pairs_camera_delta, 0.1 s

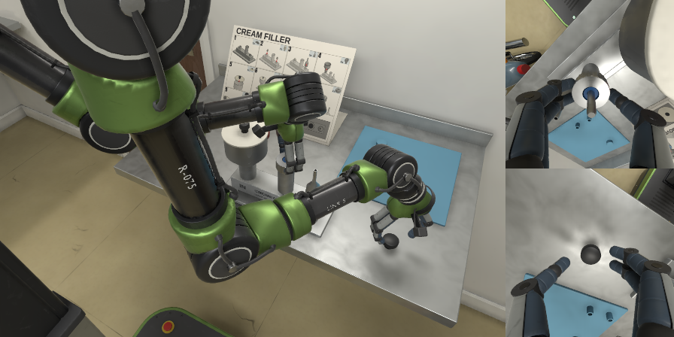R 333 151 802, 4 70 71, -100 6 0, 58, tips 0 -38 146, 12 37 146, -12 37 146. L 85 -20 841, 4 70 71, -25 -68 69, 43, tips 0 33 145, 12 -28 146, -12 -27 146. Base. Camera 754, -4 -70 -71

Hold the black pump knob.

R: position x=+1 y=+12 z=+15 grip=+1 thumb thumb_x=+0 thumb_y=+0 thumb_z=+0 index index_x=+0 index_y=+0 index_z=+0 middle middle_x=+0 middle_y=+0 middle_z=+0 | L: position x=+0 y=+3 z=+1 rotation rx=+0.5 ry=+8.7 rz=+9.0 grip=-15 thumb thumb_x=+0 thumb_y=-27 thumb_z=-9 index index_x=+0 index_y=+21 index_z=-6 middle middle_x=+0 middle_y=+22 middle_z=-8 | base forward=+0 left=+0 turn_left=+0.0
